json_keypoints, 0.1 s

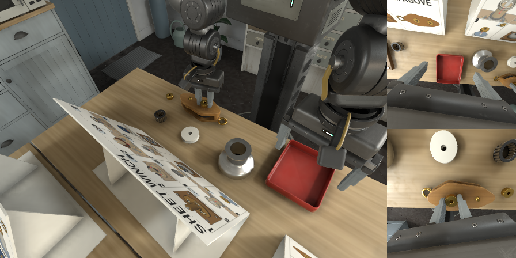R 449 17 58, 0 0 -100, 39 -92 0, 26. L 524 372 193, 0 0 -100, 0 -100 0, 110. Base. Camera 795 387 546, -39 -50 -78, -73 68 -8
{"right": {"points": [449.0, 17.7, 177.7, 440.2, 38.7, 57.6, 458.4, -3.9, 57.7]}, "left": {"points": [524.4, 371.8, 312.6, 524.4, 306.8, 192.6, 524.4, 436.8, 192.6]}, "base": [0.0, 0.0, 0.000]}

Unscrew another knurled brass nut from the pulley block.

{"right": {"points": [449.3, 18.1, 177.5, 444.8, 26.6, 57.5, 454.4, 9.0, 57.5]}, "left": {"points": [524.5, 371.8, 312.5, 524.5, 306.8, 192.5, 524.5, 436.8, 192.5]}}
